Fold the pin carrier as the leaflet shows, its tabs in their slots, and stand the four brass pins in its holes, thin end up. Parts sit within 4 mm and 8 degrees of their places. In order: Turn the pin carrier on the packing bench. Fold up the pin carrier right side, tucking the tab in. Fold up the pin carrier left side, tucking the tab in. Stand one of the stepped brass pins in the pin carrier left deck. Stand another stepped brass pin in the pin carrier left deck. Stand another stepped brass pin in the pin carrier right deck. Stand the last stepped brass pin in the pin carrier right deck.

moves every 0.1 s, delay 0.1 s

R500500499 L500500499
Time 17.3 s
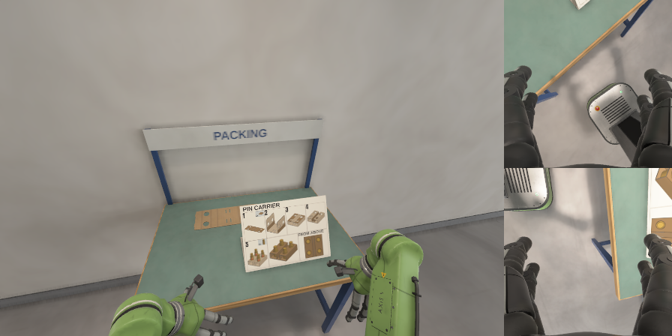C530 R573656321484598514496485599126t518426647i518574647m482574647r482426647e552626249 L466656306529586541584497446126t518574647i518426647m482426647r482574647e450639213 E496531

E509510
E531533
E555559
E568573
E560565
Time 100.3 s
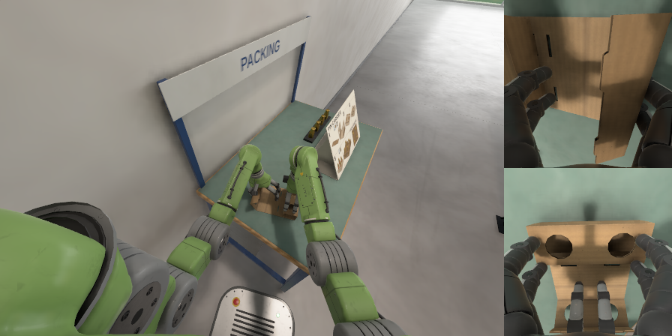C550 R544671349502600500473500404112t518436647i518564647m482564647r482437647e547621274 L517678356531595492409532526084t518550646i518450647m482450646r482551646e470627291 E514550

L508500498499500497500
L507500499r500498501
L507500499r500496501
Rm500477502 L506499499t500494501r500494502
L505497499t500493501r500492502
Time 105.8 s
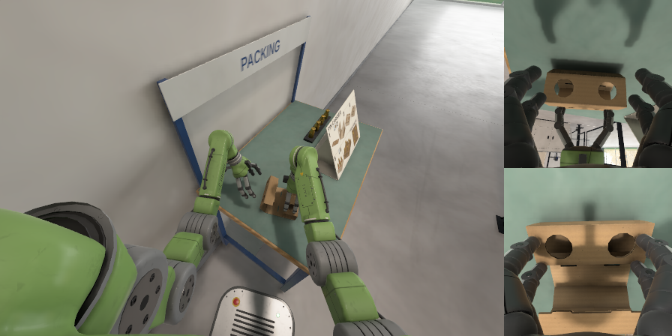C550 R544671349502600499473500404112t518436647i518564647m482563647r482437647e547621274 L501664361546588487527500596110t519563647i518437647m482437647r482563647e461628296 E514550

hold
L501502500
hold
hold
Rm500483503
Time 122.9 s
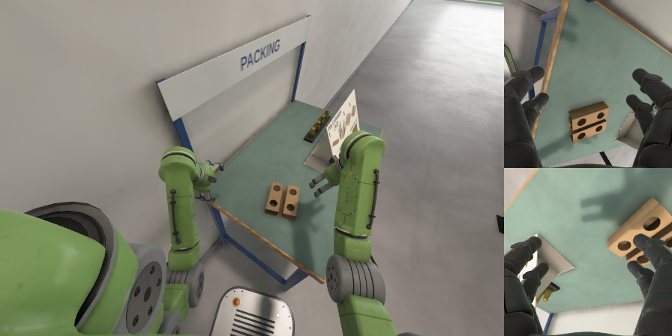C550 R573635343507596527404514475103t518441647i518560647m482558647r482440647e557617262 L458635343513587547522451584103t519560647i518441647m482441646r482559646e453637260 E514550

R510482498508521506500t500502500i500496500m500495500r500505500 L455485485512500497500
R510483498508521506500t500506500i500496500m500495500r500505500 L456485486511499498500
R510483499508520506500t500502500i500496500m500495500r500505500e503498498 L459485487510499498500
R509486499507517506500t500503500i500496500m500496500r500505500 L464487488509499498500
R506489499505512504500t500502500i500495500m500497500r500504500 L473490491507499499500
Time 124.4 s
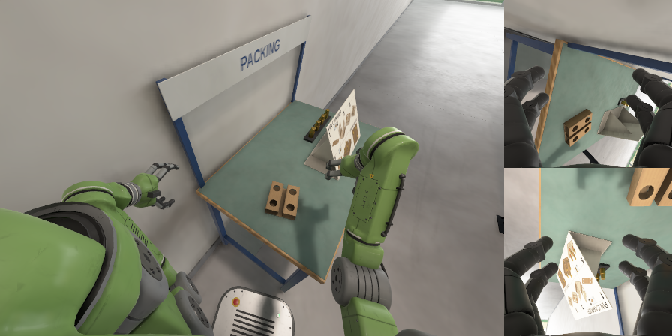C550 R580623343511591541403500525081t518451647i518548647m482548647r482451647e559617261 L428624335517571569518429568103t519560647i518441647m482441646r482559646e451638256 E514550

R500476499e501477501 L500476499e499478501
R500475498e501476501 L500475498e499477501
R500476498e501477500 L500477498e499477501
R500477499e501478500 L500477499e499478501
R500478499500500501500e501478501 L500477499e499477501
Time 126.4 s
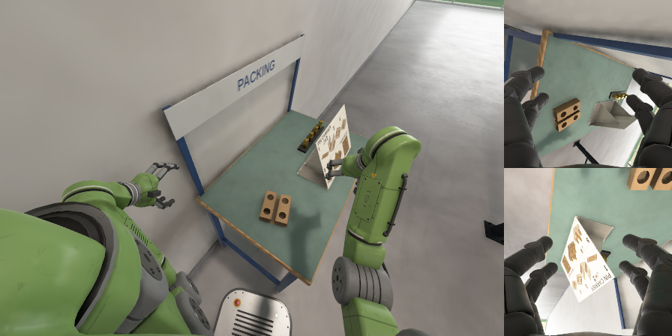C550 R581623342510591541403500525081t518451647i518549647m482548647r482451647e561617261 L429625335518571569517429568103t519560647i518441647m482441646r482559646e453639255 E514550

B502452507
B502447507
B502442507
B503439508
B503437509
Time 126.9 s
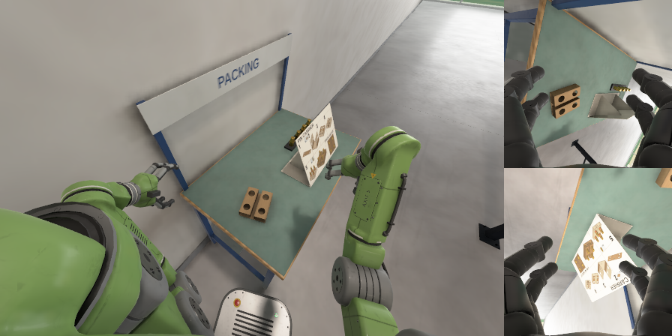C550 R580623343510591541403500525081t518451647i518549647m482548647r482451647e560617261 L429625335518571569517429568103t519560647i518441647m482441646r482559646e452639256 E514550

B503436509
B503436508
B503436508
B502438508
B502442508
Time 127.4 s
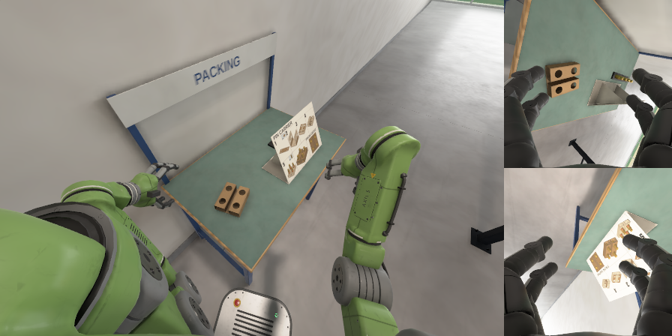C550 R580624343510591541403499525081t518451647i518548647m482548647r482451647e555617262 L428624335517571569518429568103t519560647i518441647m482441646r482559646e448639257 E514550

B502447507
B502451507
B502458506
B502464505
B501471504
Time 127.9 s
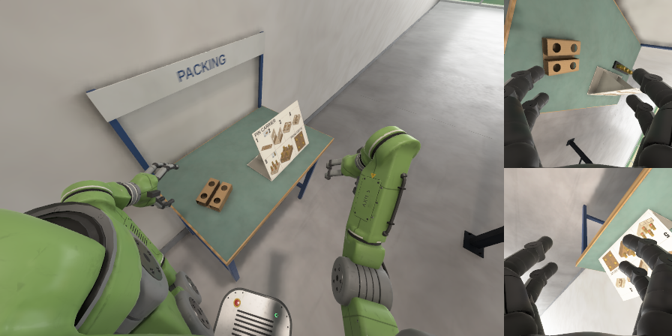C550 R579624343510591541403499525081t518451647i518548647m482548647r482451647e558617261 L428624335517571569518429568103t519560647i518441647m482441646r482559646e450639256 E514550

B501479503
B501488501
B501495501
B504494507
B511488517
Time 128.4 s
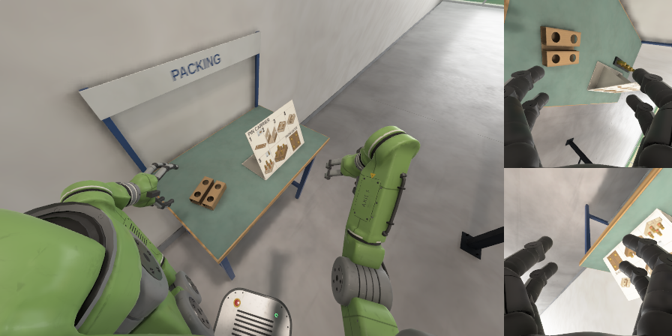C550 R580623343510591541403499525081t518451647i518549647m482548647r482451647e559617262 L428624335517571569517429568103t519560647i518441647m482441646r482559646e452639256 E514550

B518479528
B525471537
B532464546
B538459554
B541455560
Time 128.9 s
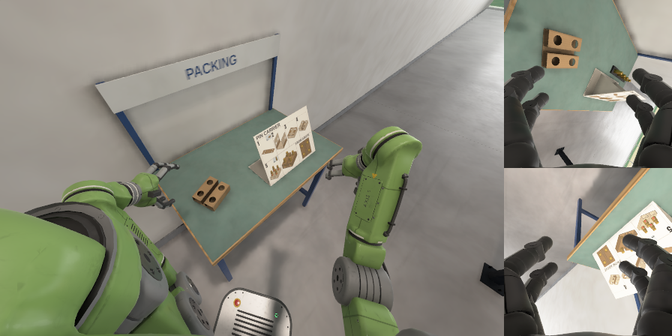C550 R581623343510591541403499525081t518451647i518549647m482548647r482451647e559618262 L429624335517570569518429568103t519560647i518441647m482441646r482559646e452639257 E514550

B543453563
B545452564
B544453564
B542455562
B539458557
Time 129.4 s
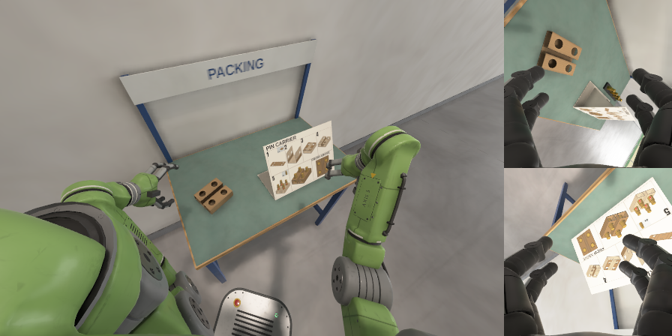C550 R580624343510591541403499525081t518451647i518549647m482548647r482451647e558617261 L428624335517571569518429568103t519560647i518441647m482441646r482559646e451639256 E514550

B535462550
B528468542
B522475533
B515482523
B507491511
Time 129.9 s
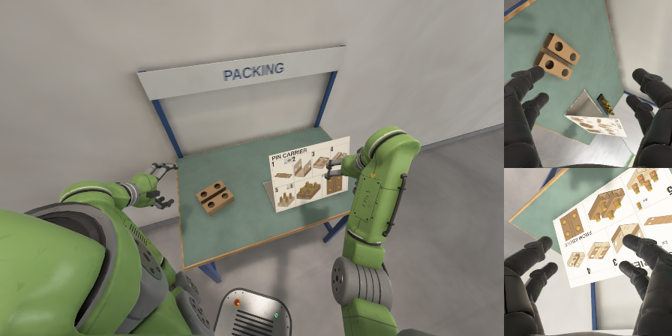C550 R579624342510591541403499525081t518451647i518549647m482548647r482451647e557617260 L427624334517571569518429568103t519560647i518441647m482441646r482559646e450639255 E514550

B505498505
B511500507
R498499500 B521499514
B532498522
B541498528
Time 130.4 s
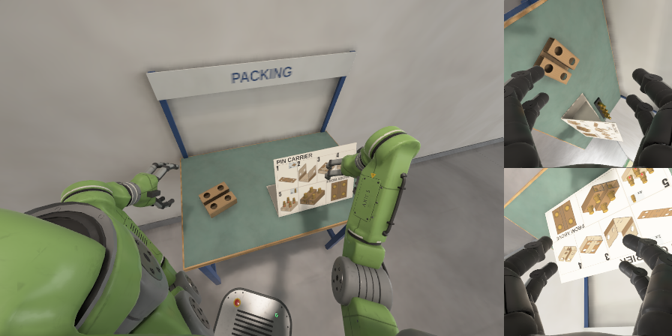C549 R581622344510590541403500525081t518451647i518549647m482548647r482451647e561618265 L429624336518570569517429568103t519560647i518441647m482441646r482559646e453639259 E514550

B547498532
B551498534
B552498535
B550498535
B546498532
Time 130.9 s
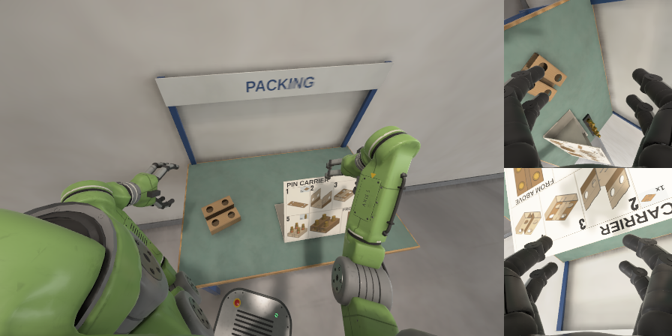C550 R580624342510591540403499525081t518451647i518549647m482548647r482451647e558617260 L428624334517571568518429569103t519560647i518441647m482441646r482559646e451639255 E514550

B540498528
B531499522
B522499515
B512499508
hold
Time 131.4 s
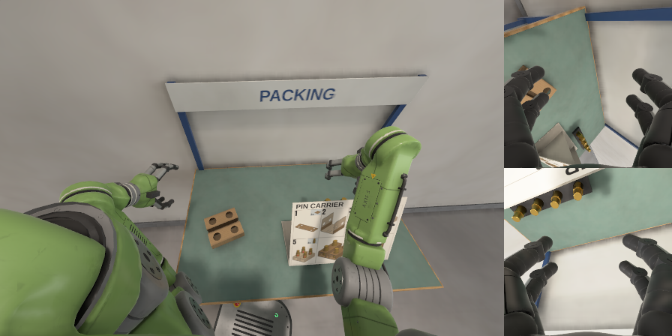C550 R580624341510591540403499525081t518451647i518549647m482548647r482451647e558617258 L428625333517571568518429569103t519560647i518441647m482441646r482559646e451639253 E514550

hold
hold
hold
hold
hold
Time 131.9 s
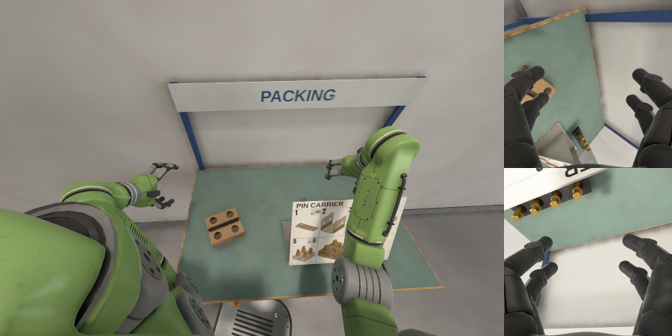C550 R580623343510591541403499525081t518451647i518549647m482548647r482451647e559617262 L428624335517571569517429568103t519560647i518441647m482441646r482559646e452639257 E514550

hold
hold
hold
R500499497t500501500r500501500
R501503500499501501500i500499500
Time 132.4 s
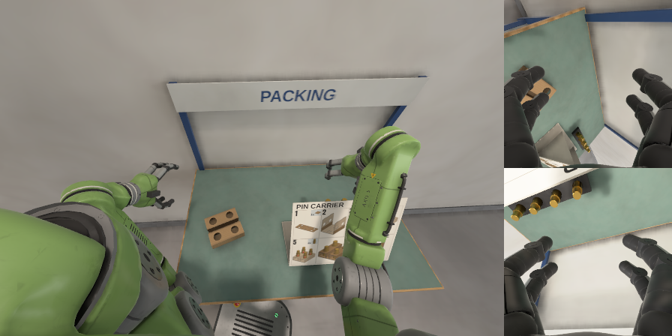C550 R580623342510591541403499525081t518451647i518549647m482548647r482451647e559617261 L428624335517571569518429568103t519560647i518441647m482441646r482559646e452639256 E514550

R503508503498502501500t500503500i500497500m500497500r500503500
R505515505497503502500t500504500i500495500m500494500r500505500
R507521506495505503500t500511499i500485499m500484499r500515499
R508524507494506504500t500503500i500497500m500497500r500503500
R509526507494507504500t500503500i500497500m500498500r500503500
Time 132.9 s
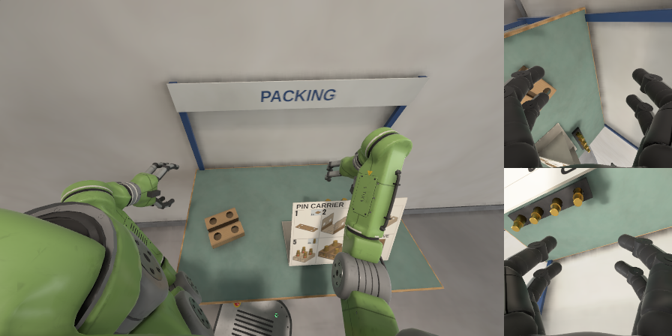C550 R583633346508594533405497532063t518460646i518539646m482538646r482461646e560619265 L428624335517571569518429568103t519560647i518441647m482441646r482559646e452639255 E514550

R509526506495507504500
R508526507495506503500t500503500i500497500m500498500r500503500
R508526507494506503500t500503500i500495500m500494500r500506500
R508527507494507503500t500511499i500484498m500483498r500516498
R509527508494507503500t500504500i500497500m500496500r500503500
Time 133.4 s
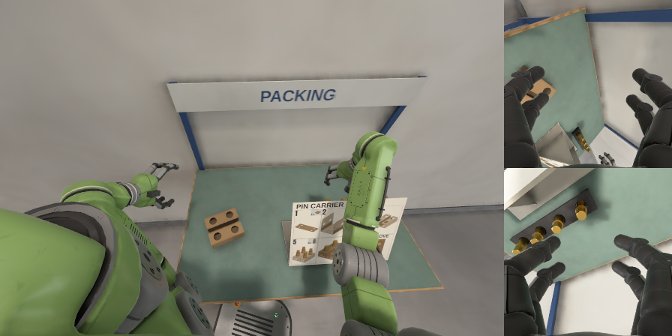C550 R587648350505598520411495545056t518463646i518535646m482535646r482465646e563620271 L428624335517571569518429568103t519560647i518441647m482441646r482559646e452639256 E514550

R509526508494507503500t500507499i500492499m500492499r500508499
R509526507494507502500t500501501i500502501m500503501r500498501
R508526507494507502500t500502501i500498501m500498501r500502501
R508526507493508502500t500501500i500497500m500497500r500502500
R507526507493508502500t500509498i500486497m500486497r500514497
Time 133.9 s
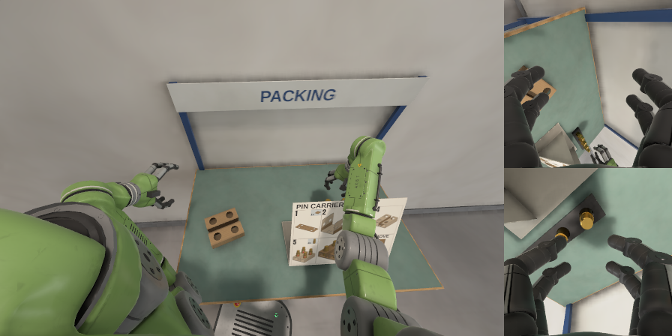C550 R592663354502600506418498557045t518468647i518530647m482530647r482470647e567619279 L428624335517571569518429568103t519560647i518441647m482441646r482559646e451639255 E514550

R506527505495506502500t500502500i500499500m500499500r500501500
R504527503497504501500t500509498i500489497m500489497r500511497
R502522501t500499501i500505502m500505502r500495502
R501515500i500504501m500504501r500496501
R500507499
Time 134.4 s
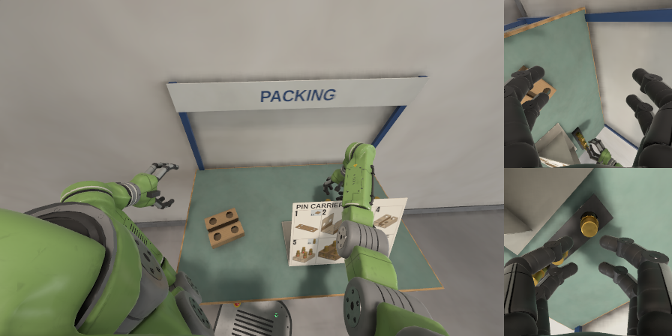C550 R594676356500600500422500562035t518474646i518525646m482524646r482475646e569619283 L428624334517571569518429568103t519560647i518441647m482441646r482559646e451639255 E514550

hold
Rt500499500
hold
R500500499
hold
R500502498
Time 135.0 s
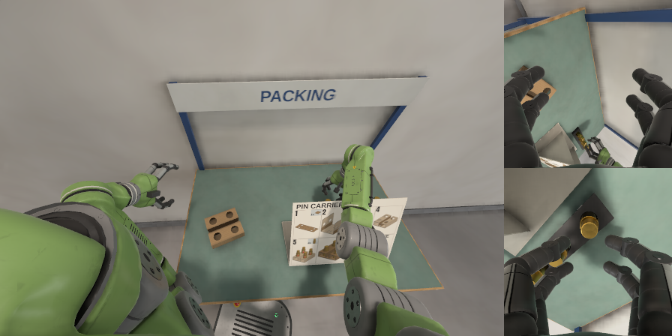C550 R594677356500600500422500562039t518472647i518528647m482527646r482472646e569620283 L428624334517571569518429568103t519560647i518441647m482441646r482559646e451639255 E514550

R499507498
R499516499
R498524500
R498525500500499501500t500505500i500495500m500495500r500505500
R499519499t500511500i500489500m500489500r500511500
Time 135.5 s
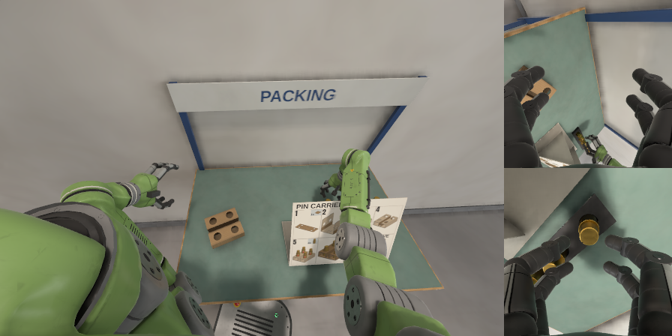C550 R593685356500600500422500562039t518472647i518528647m482527646r482472646e569621283 L428624335517571569518429568103t519560647i518441647m482441646r482559646e452639255 E514550

R500511499t500512500i500488500m500488500r500512500
Rt500502499i500496499m500497499r500504499
Rt500510496i500485494m500485494r500515494
Rt500520491i500472486m500474487r500526487
Rt500526487i500464480m500466481r500533481
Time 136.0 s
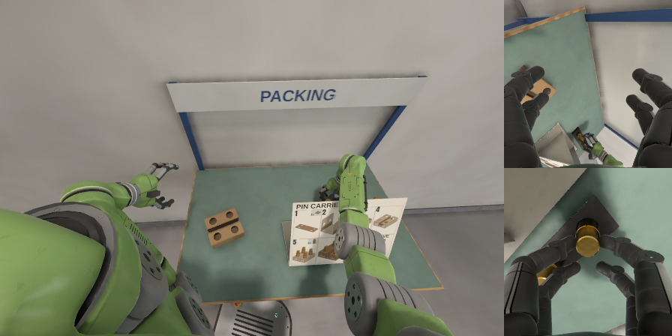C550 R593690356499600500421499562020t518482646i518518646m482513644r482487644e569622283 L428624334517571569518429568103t519560647i518441647m482441646r482559646e451639255 E514550

Rt500525488i500465481m500477487r500523487
Rt500526487i500464480m500478487r500522487
Rm500478488r500522488
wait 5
R500498500
hold
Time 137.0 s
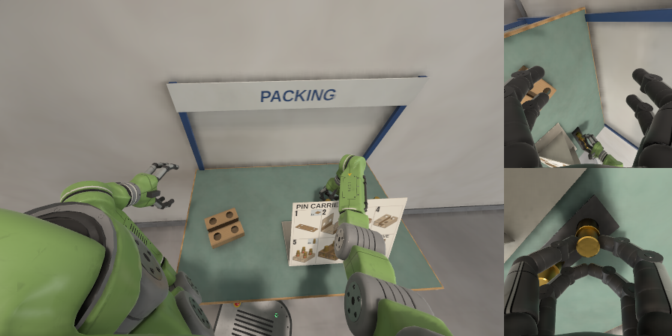C550 R593690356499600500421499562018t518483645i518517645m482505642r482495641e569622283 L428624334517571569518429568103t519560647i518441647m482441646r482559646e451639255 E514550

hold
hold
R500495499
R500492498
R500486499
R500481499
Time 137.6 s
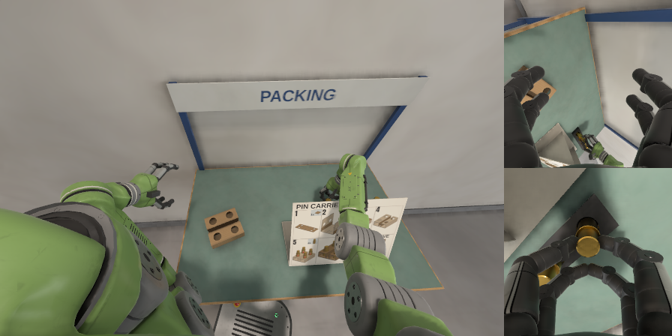C550 R593688356499600500421500562018t518483645i518517645m482505642r482495641e568622283 L428624334517571569518429568103t519560647i518441647m482441646r482559646e451639255 E514550

R500478499
R499477498
R496470499
R492464499499498500500
R481468499499495500500
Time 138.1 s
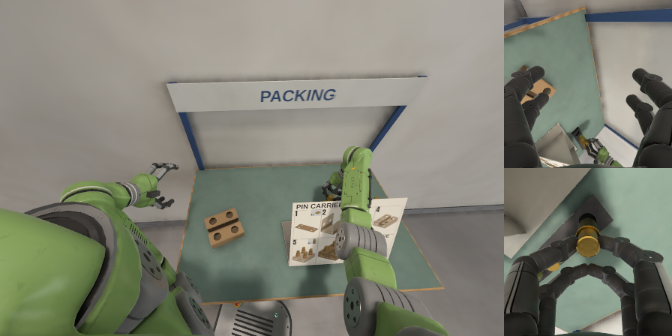C550 R592675356500600501421499561018t518483645i518518645m482505642r482495641e568619283 L428624334517571569518429568103t519560647i518441647m482441646r482559646e451639255 E514550

R468477499499491500500
R456487500499489500500
R448494500500489500500
R445498499500490500500
R446498499499490501500
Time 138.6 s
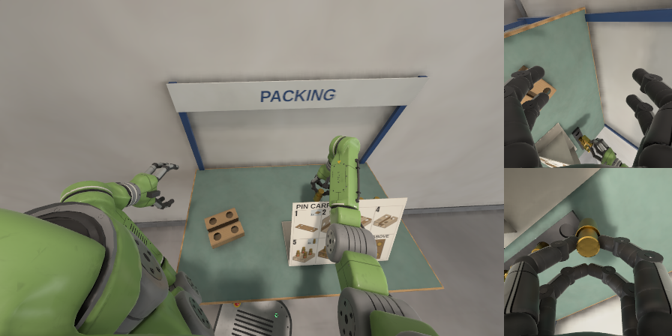C550 R571667357501600501412500547018t518483645i518518645m482505642r482495641e557620281 L428624334517571569518429568103t519560647i518441647m482441646r482559646e451639255 E514550

R446498499499488501500
R447498498500488501500
R447498497500490501500
R447497497500492501500
R447497494500491501500
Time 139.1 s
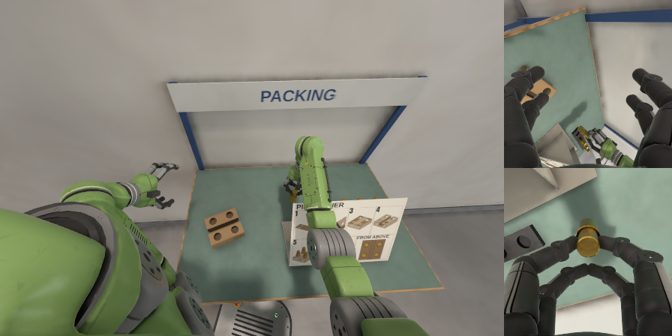C550 R542667356500600500404500529018t518483645i518518645m482505642r482495641e545621281 L428624334517571569518429568103t519560647i518441647m482441646r482559646e452639255 E514550

R448497490500489500500
R449498487500489500500
R449497486500489501500
R449497486500489501500
R449497486500490501500
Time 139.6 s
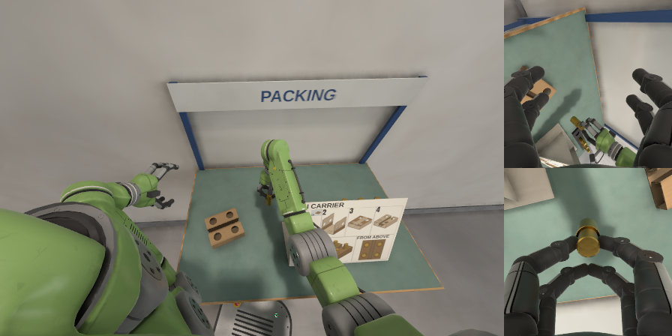C550 R513667351500600500400500509018t518483645i518518645m482505642r482495641e534621278 L428624334517571569517429568103t519560647i518441647m482441646r482559646e452639255 E514550

R449498485500490501500
R450498485500490501500e477492500
R450497486500490501500e476490501
R449497485500489500500e475490501
R449497485500489500500e474490501
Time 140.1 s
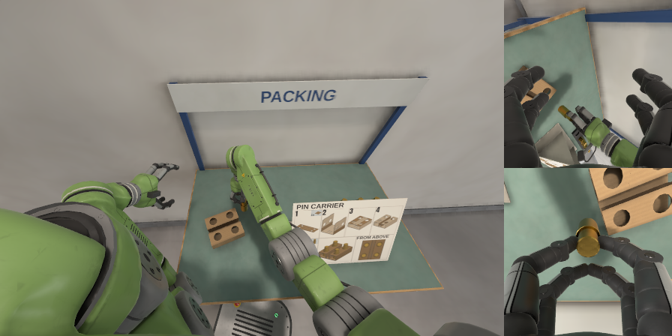C550 R485667344500600500401500489018t518483645i518518645m482505642r482495641e521618278 L428625334517571569517429568103t519560647i518441647m482441646r482559646e452639255 E514550

R449496485500489501500e474487501
R451499486500488501500
R455502487500487501500
R465510489500491501500
R477517492500496501500
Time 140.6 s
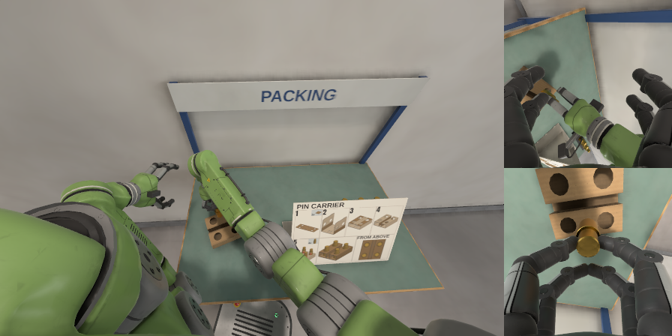C550 R458668337501600500405501468018t519484645i518518645m482505642r482495641e507611278 L429624335517571569517429568103t519560647i518441647m482441646r482559646e452639255 E514550

R489518496
R498515498
R502508499
hold
hold
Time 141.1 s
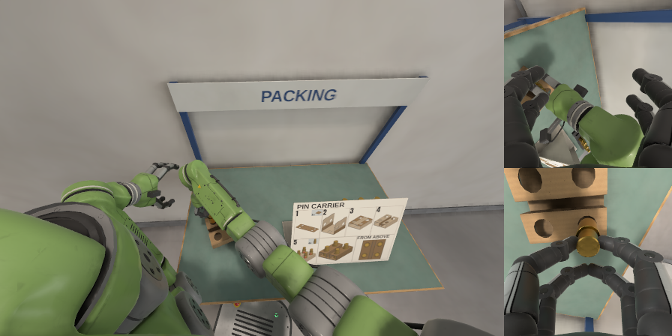C550 R453676336500600500406500466018t519483645i518518645m482505642r482495642e505611278 L429624334517571569518429568103t519560647i518441647m482441646r482559646e452639255 E514550

hold
hold
hold
hold
R502498499
hold
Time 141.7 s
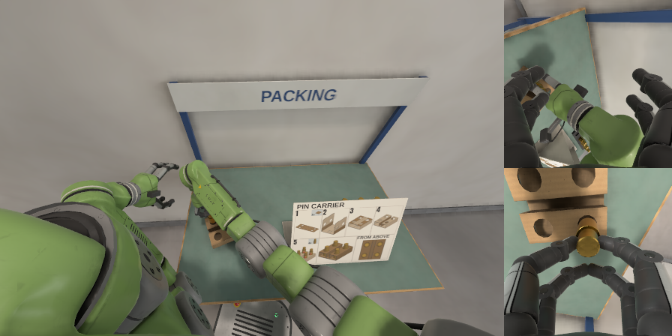C550 R454676336500600500406500466018t519483645i518518645m482505642r482495642e506611278 L429624335518571569517429568103t519560647i518441647m482441646r482559646e452639255 E514550

hold
hold
R501502498
R501506497
R501507497
R501505499
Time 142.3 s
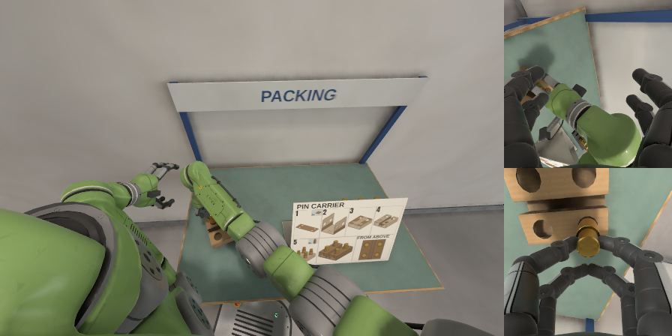C550 R454679336500600500406500466018t519483645i518518645m482505642r482495642e506612278 L429624335517571569517429568103t519560647i518441647m482441646r482559646e452639255 E514550

R501504499
R501505499
R501509499
R501512500
R501514499
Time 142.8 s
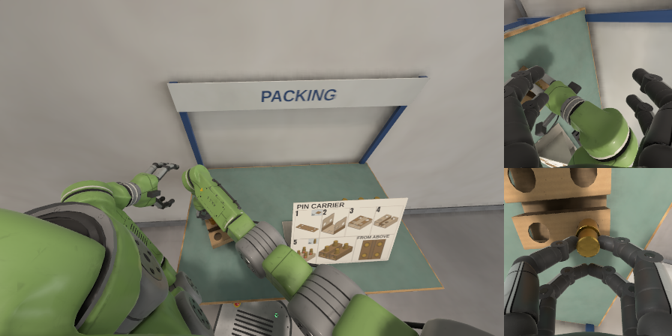C550 R454684336500600500406500466018t519483645i518518645m482505642r482495642e505612279 L429624335517571569517429568103t519560647i518441647m482441646r482559646e452639255 E514550

R501512499
R501509498
R501506498t500519492i500471487m500483491r500517491
R500502498t500507498i500490497m500494497r500506497
Rt500499500i500501500m500501500r500499500
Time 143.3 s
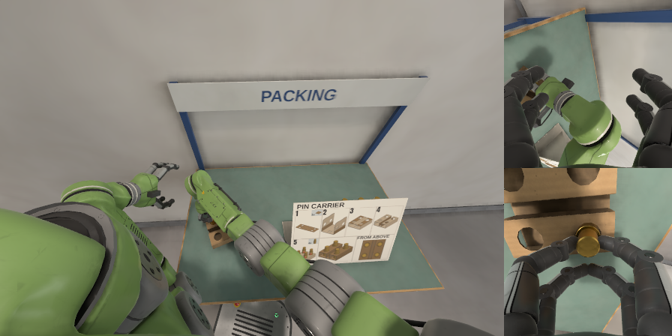C550 R454690336500600500406500466018t519483645i518518646m482505642r482495642e505611279 L429624334517571569517429568103t519560647i518441647m482441646r482559646e452639255 E514550

Rt500499500
Rt500499500i500502500m500501500r500499500
Rt500499500i500502500m500502500r500498500
Rt500495500i500506500m500508501r500492501
Rt500491500i500507500m500515503r500486503
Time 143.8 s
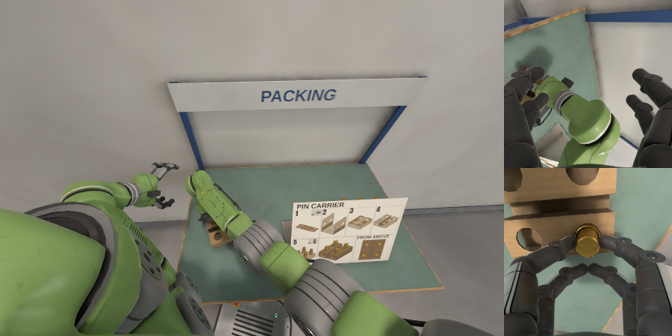C550 R454690336500600500406500466026t519479646i518521646m482509642r482491642e504611280 L429624335518571569517429568103t519560647i518441647m482441646r482559646e452639255 E514550

Ri500505500m500515503r500485503
Rt500497500m500512503r500488503
Rm500507502
Rm500504501r500496501
hold
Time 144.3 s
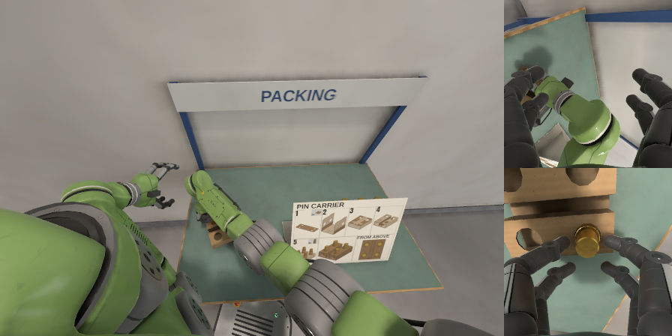C550 R454690336500600500406500466037t519473646i518526646m482525646r482475646e504611280 L429624335517571569517429568103t519560647i518441647m482441646r482559646e452639255 E514550

hold
R501495499m500501500
R501491499
R501486499
R503482498
R509477501
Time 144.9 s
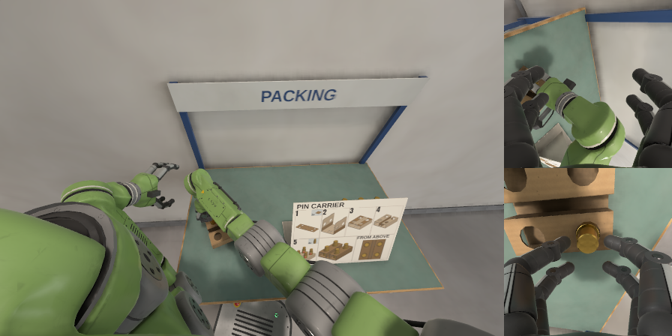C550 R454686336500600500406500466037t519473646i518526646m482526646r482474646e505612279 L429624335518571569517429568103t519560647i518441647m482441646r482559646e452639255 E514550

R518475503500501500500
R530480507500505500500
R542488510500510500500
R549494512499512499500
R552497513499511499500
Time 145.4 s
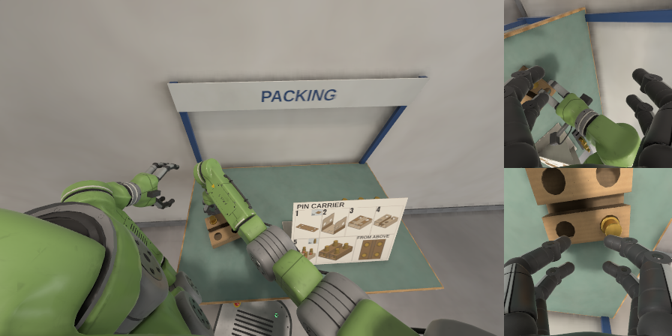C550 R469676340499600500403499476037t519473646i518526646m482526646r482474646e516618278 L429624335518571569517429568103t519560647i518441647m482441646r482559646e452639256 E514550

R553498514500510499500
R553499514500510499500r500499500
R553499513499511499500
R552498513500512500500
R552498513500510500500
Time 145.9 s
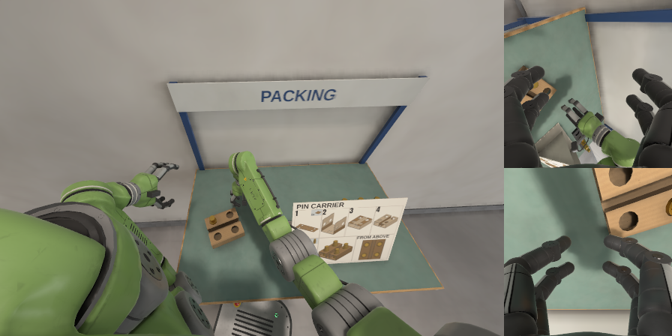C550 R497675348499600500400499496037t519473646i518526646m482526646r482473646e530622278 L428624335518571569517429568103t519560647i518441647m482441646r482559646e452639255 E514550

R553498512500508499500
R554498509500508499500
R553498506500509499500
R553497504500510499500
R554498502500510499500i500501500m500501500
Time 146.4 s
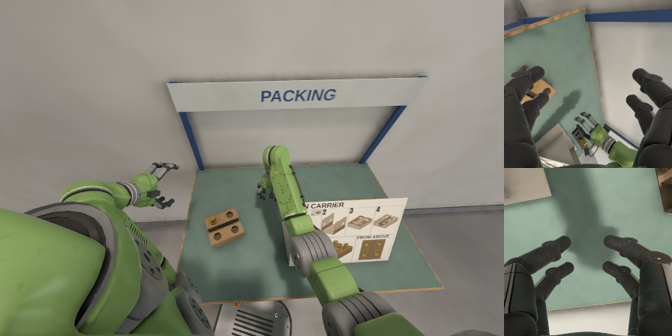C550 R525674354499600500401500513037t519473646i518526646m482526646r482473646e542624279 L428624335518571569517429568103t519560647i518441647m482441646r482559646e452639255 E514550

R554498502500510500500
R554498501500510500500
R554498501500510499500
R554498501500510499500
R554498502500510499500
